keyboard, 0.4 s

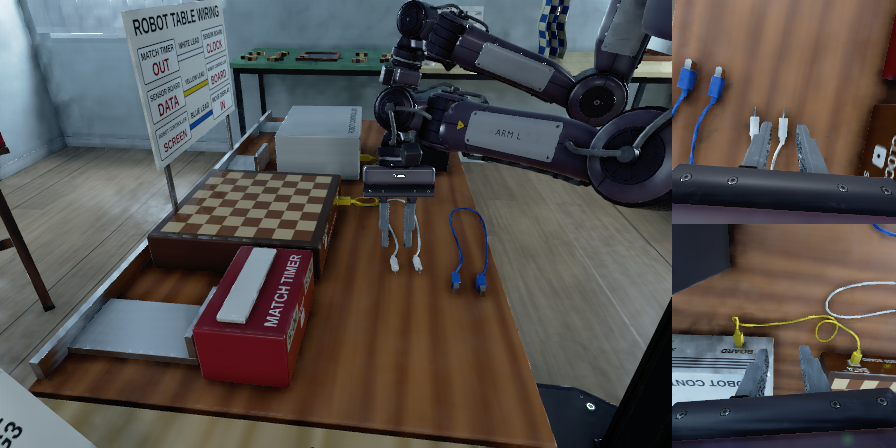R 120 283 940, -20 98 -1, 6 0 -100, 34. L 98 381 608, 0 95 -31, -100 0 2, 27. Base. Camera 1216, 0 50 87, 100 1 0

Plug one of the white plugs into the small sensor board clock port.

L> f4 q1
